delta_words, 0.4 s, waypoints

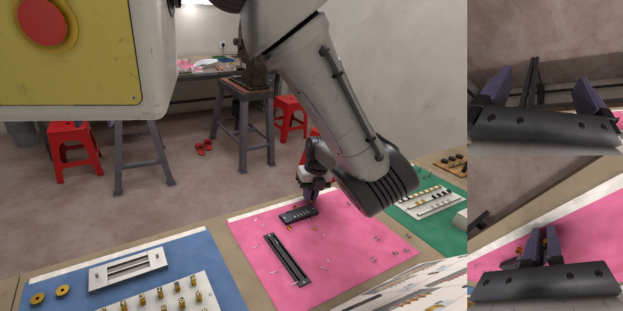R 263 531 662, 0 100 0, 100 0 8, 10. L -465 372 832, 0 100 0, 99 0 10, 94. Base. Camera 554, 2 51 86, 100 -3 0

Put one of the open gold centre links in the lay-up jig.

R left 9 up 26 near 12 ccw 7 close 2 L right 0 B500500500
